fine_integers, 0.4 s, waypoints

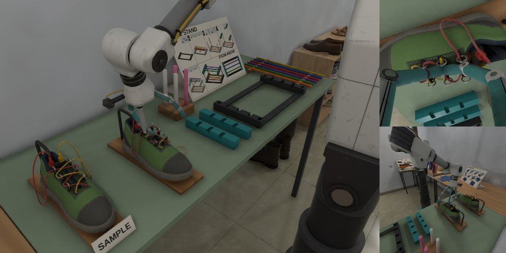R 522 -32 925, 8 -30 -95, 61 -74 29, 64, tips 0 -3 199, 5 3 199, -93 53 196. Camera -10 487 1419, 51 -67 -54, -80 -61 1
52188,-3201,92542,26687,9257,-294,6436,0,-319,19862,509,281,19874,-9257,5315,19557

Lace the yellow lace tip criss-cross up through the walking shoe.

52151,-3015,92473,26686,9258,-292,6115,0,-466,19868,325,-40,19672,-9196,5343,19543
